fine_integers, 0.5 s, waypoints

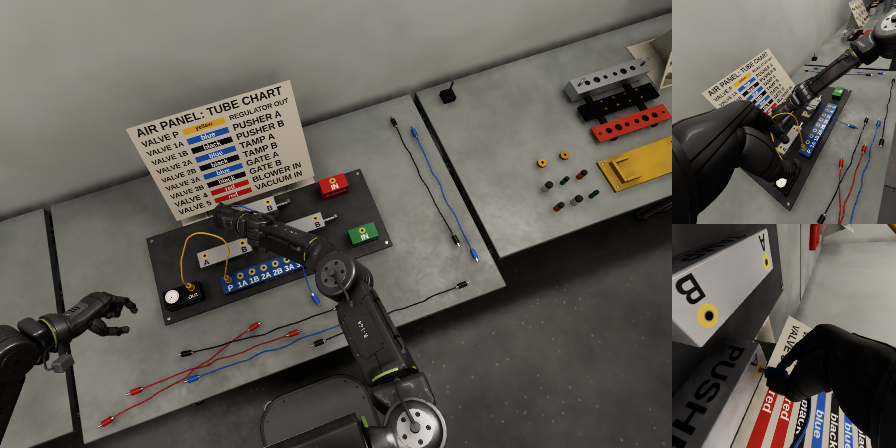R 718 13 92, 73 -12 -68, 17 98 1, 4, tips 17 27 104, 13 51 105, 5 38 54, -9 36 48, -19 35 44. L 433 219 379, -24 -35 -91, -82 57 0, 14, tips 12 -21 105, 13 -58 105, 5 -37 62, -8 -34 55, -18 -33 50. Base. Camera 186 -123 1220, 33 -11 -94, -34 -94 -1
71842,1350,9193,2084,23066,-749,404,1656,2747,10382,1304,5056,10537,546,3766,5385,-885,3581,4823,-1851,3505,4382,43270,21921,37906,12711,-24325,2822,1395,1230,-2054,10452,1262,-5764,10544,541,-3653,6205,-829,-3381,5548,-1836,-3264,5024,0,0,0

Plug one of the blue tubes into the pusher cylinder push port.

71814,1295,8725,2083,23071,-755,0,1495,3331,10190,1397,4469,10364,542,3772,5389,-891,3588,4821,-1762,3426,4467,43280,21913,37903,12711,-24327,2819,1397,1236,-2031,10457,1243,-5787,10545,537,-3649,6209,-829,-3382,5559,-1821,-3264,5028,0,-5,0
